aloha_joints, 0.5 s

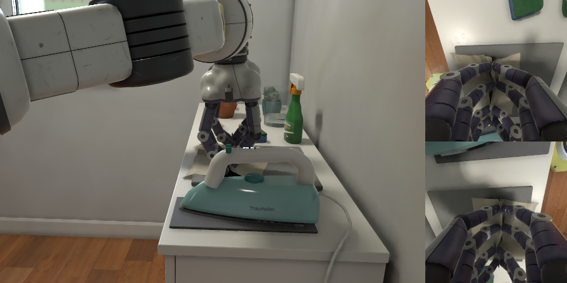R joints 100 1 -95 50 -84 91 82, 880 -1 858, 6 -4 -100, -84 54 -7, 0, tips 29 -1 233, 29 24 233, -29 25 233, -29 0 232. L joints 92 3 -75 34 -101 97 -3, 968 130 859, 5 -3 -100, 84 -55 6, 1, tips 30 2 232, 29 -24 232, -29 -13 236, -29 12 236. Torso joints 476. Camera 331 -857 1201, 47 83 -29, 87 -49 2
[1.612, 0.052, -1.306, 0.598, -1.771, 1.685, -0.046, 0.00, 0.030, 0.002, 0.232, 0.029, -0.024, 0.232, -0.029, -0.013, 0.236, -0.029, 0.012, 0.236, 1.741, 0.009, -1.666, 0.880, -1.460, 1.590, 1.439, 0.00, 0.029, -0.001, 0.233, 0.029, 0.024, 0.233, -0.029, 0.025, 0.233, -0.029, 0.000, 0.232, 0.476]

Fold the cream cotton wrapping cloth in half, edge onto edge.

[1.636, 0.145, -1.251, 0.771, -1.764, 1.646, 0.044, 0.00, 0.030, 0.001, 0.231, 0.029, -0.023, 0.231, -0.029, 0.001, 0.230, -0.029, -0.001, 0.230, 1.822, 0.006, -1.678, 0.914, -1.500, 1.613, 1.456, 0.00, 0.029, 0.002, 0.231, 0.029, 0.021, 0.232, -0.029, 0.019, 0.231, -0.029, 0.005, 0.230, 0.477]
